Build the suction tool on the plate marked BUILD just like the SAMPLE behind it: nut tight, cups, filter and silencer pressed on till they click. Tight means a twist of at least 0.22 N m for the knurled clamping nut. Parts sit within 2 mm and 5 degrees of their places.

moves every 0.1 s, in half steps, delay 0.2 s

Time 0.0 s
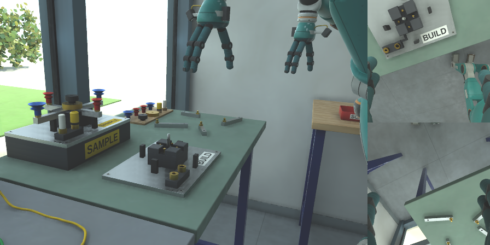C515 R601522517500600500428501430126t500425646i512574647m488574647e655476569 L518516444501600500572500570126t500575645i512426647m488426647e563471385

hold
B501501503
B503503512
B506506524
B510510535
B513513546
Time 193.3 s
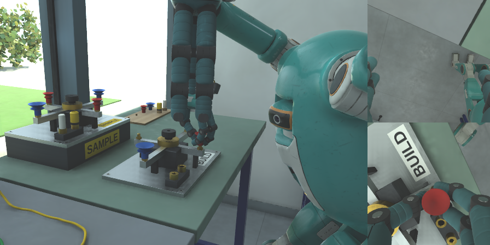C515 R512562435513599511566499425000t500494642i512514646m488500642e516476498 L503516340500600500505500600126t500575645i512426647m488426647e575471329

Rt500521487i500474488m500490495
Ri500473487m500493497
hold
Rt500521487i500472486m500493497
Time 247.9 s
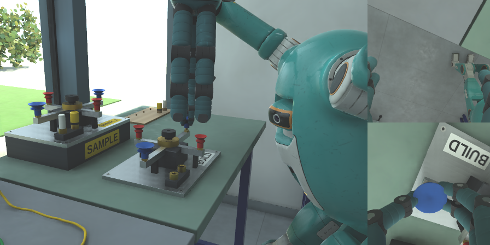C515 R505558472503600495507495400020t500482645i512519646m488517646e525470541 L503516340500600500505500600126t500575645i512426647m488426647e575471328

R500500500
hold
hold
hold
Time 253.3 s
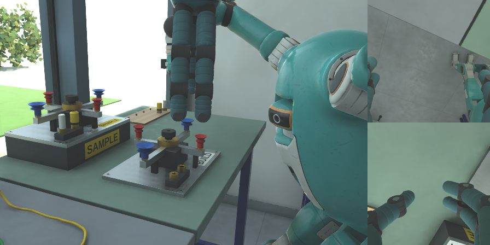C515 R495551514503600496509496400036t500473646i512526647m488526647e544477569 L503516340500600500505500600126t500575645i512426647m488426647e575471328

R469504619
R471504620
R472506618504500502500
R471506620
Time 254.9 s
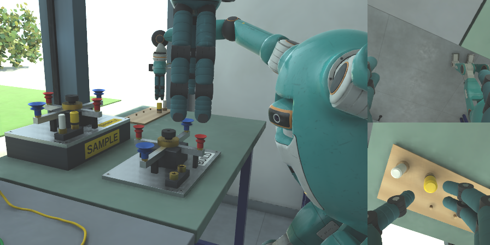C515 R477561583500600500510500400036t500473646i512526647m488526647e551490579 L503516340500600500505500600126t500575645i512426647m488426647e575470328

R500544500t500502499i500498499m500498499
R500546500t500506499i500495499m500495499
R500536500t500499500i500501500m500500501
Rt500499501i500501501m500501501
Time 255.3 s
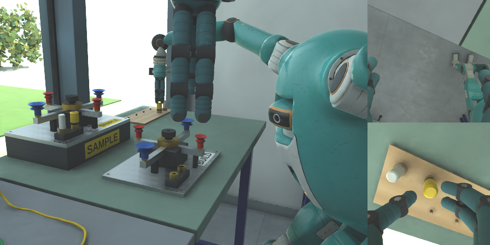C515 R478567583500600500510500400030t500476645i512523646m488523646e551491579 L503516340500600500505500600126t500575645i512426647m488426647e575470328

R501504498
Rt500501501i500498501m500497500
R500500500t500505500i500495500m500494500
Ri500494500
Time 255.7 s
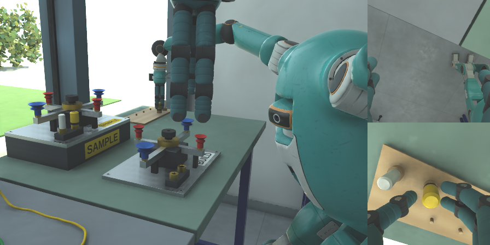C515 R478571583500600500510500400030t500476645i512523647m488523647e550493579 L503516340500600500505500600126t500575645i512426647m488426647e575470328

Rt500505500i500494500m500495500
Rt500505500i500494500m500494500
Rt500505500i500494500m500494500
Rt500505500i500494500m500494500
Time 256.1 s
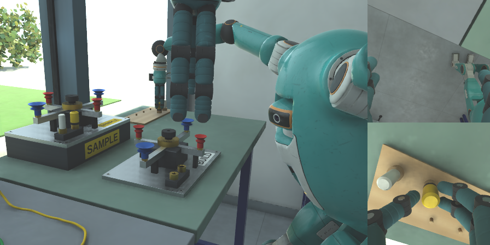C515 R478571583500600500510500400021t500480645i512518647m488518647e550493579 L503516340500600500505500600126t500575645i512426647m488426647e575470328

Rt500504499i500496499m500497499
Rt500516492i500487494m500488494
Rt500527485i500479489m500479489
Rt500532481i500475487m500475487
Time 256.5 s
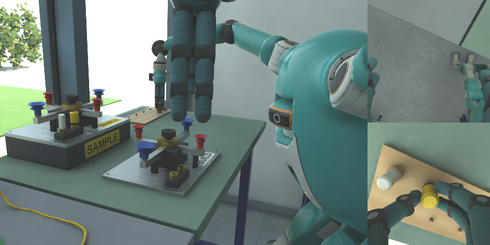C515 R478571583500600500510500400014t500483646i512515648m488514648e550493579 L503516340500600500505500600126t500575645i512426647m488426647e575470328

R500492500t500530482
R500480500t500530482i500475488
R500468500
R500460500m500475488
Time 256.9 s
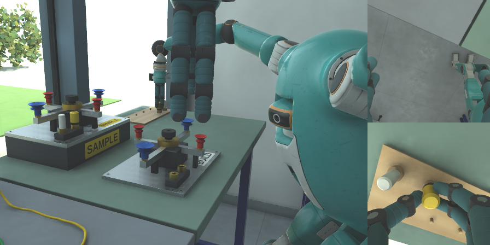C515 R478571583500600500510500400010t500486644i512513646m488513646e550493580 L503516340500600500505500600126t500575645i512426647m488426647e575470328

R500470500e502486496
R500488500
hold
hold
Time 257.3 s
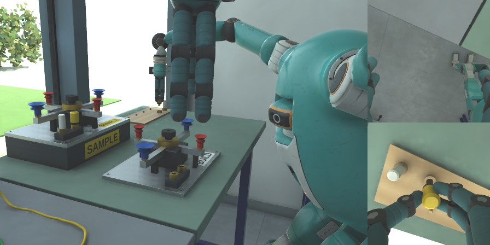C515 R478564583500600500510500400010t500486644i512513646m488513646e551491579 L503516340500600500505500600126t500575645i512426647m488426647e575470328

R503486481
R506472458
R511470429
R515476404
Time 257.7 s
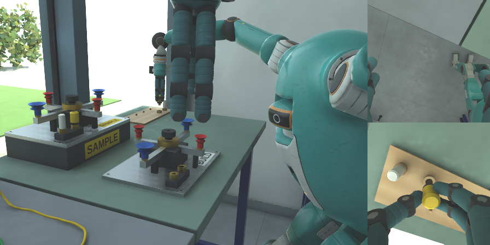C515 R478563582500600500510500400010t500486644i512513646m488513646e551490579 L503516340500600500505500600126t500575645i512426647m488426647e575470328

R519482388e499482493
R519484375498500499500e489478486
R520486373e482480482
R520486373e474478476
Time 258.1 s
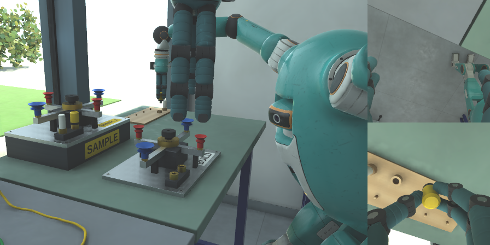C515 R481557563500600500510500400010t500486644i512513646m488513646e553487579 L503516340500600500505500600126t500575645i512426647m488426647e575470328

R519486370496500498500e466476469
R520486369e461474462
R520488371e457474456
R520486373e456474451
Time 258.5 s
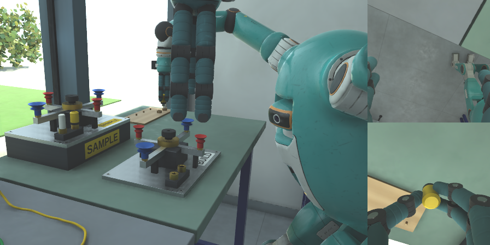C515 R485554535500600499510499400010t500486644i512513646m488513646e548482574 L503516340500600500505500600126t500575645i512426647m488426647e575470328

R520486373e453472442
R520486373e451472433
R520486371496500498500e453472425
R520488371e456474419
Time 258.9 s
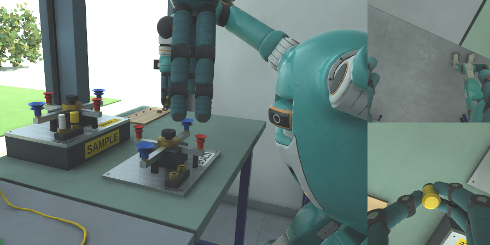C515 R489551508500600499509499400010t500486644i512513646m488513646e538476563 L503516340500600500505500600126t500575645i512426647m488426647e575470328

R519486370e458476411
R520486371497500501500e462480407
R520486373e468484403
R520486373e473488399
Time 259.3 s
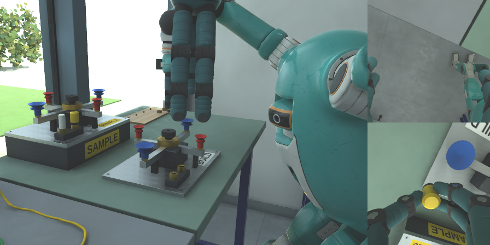C515 R493549480501600498509498400010t500486644i512513646m488513646e528470544 L503516340500600500505500600126t500575645i512426647m488426647e575470328

R520488371e478492393
R520494371498500499500t500529484i500474487e484498391
R520506373e486508390
R517520378497502501500e490518392
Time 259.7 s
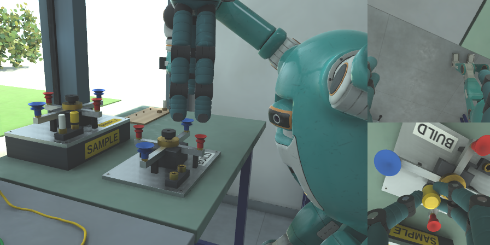C515 R498546452501600497509497400010t500486644i512513646m488513646e522467522 L503516340501600500505500600126t500575645i512426647m488426647e575471329

R516542398e492528406
R511562425497500501500e491536428
R505564460e490532457
R501556485
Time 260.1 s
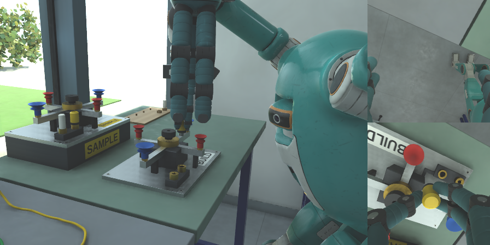C515 R502550427501600497508497400010t500486644i512513646m488513646e519471499 L503516340501600500505500600126t500575645i512426647m488426647e575470328

R501530498
R502512501
R499500502
hold
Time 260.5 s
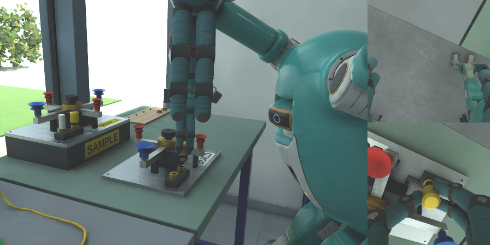C515 R502562421501600496509496400010t500486644i512513646m488513646e517477492 L503516340500600500505500600126t500575645i512426647m488426647e575470328

hold
hold
R500502500
R498508499
R496512498
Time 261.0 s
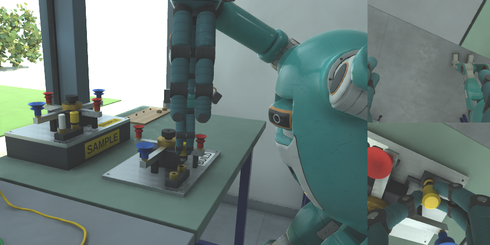C515 R502562421500600496509496400010t500486644i512513646m488513646e517476493 L503516340500600500505500600126t500575645i512426647m488426647e575471328

R496512498
R498510499
R500510500
R500510500
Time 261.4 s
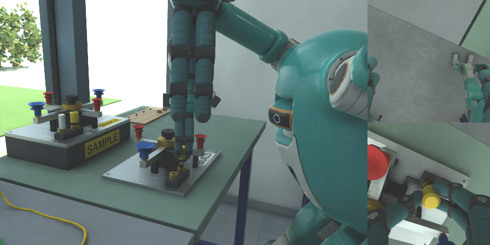C515 R502564421500600496509496400010t500486644i512513646m488513646e517478492 L503516340500600500505500600126t500575645i512426647m488426647e575471328

R500512500
R500512500
R500512500
R500510500
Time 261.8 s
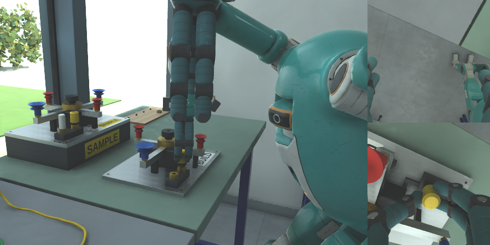C515 R502566421500600496509496400010t500486644i512513646m488513646e516479492 L503516340500600500505500600126t500575645i512426647m488426647e575471328

R500508500
R500500500
hold
hold
hold
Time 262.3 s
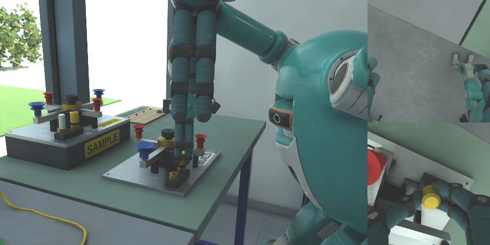C515 R502567421500600496509496400010t500486644i512513646m488513646e516480492 L503516340500600500505500600126t500575645i512426647m488426647e575470328

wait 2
R500508500
R498516499
R498522499
R500528500500502500500
Rt500530483i500475488
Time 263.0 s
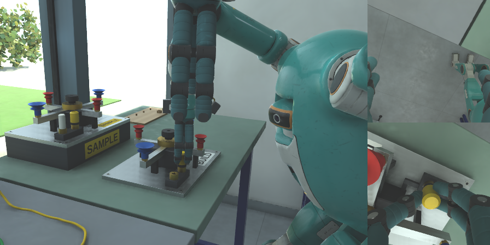C515 R502567421500600495509495400010t500486644i512513646m488513646e516480492 L503516340500600500505500600126t500575645i512426647m488426647e575470328

hold
R498526499
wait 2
R498518499
R498510499
R498504499
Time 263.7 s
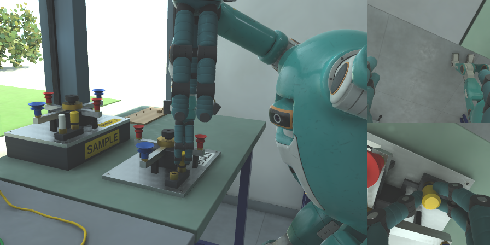C515 R502568421500600495508495400010t500486644i512513646m488513646e516480492 L503516340500600500505500600126t500575645i512426647m488426647e575471328

R498498499
hold
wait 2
R498496499
hold
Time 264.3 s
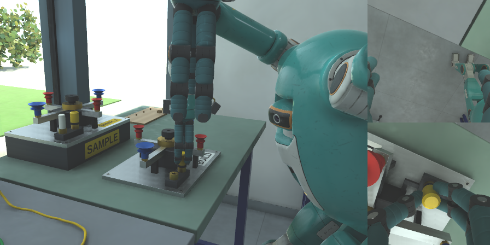C515 R502567421500600495508495400010t500486644i512513646m488513646e516480492 L503516340500600500505500600126t500575645i512426647m488426647e575471328

hold
hold
hold
R500500500
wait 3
Rt500519491i500484493m500484493
Rt500503499i500497499m500497499
Rt500499500i500501500m500501500
Rt500498500i500502500m500502500
Rt500498500i500502500m500502500
Rm500502500
Ri500501500
hold
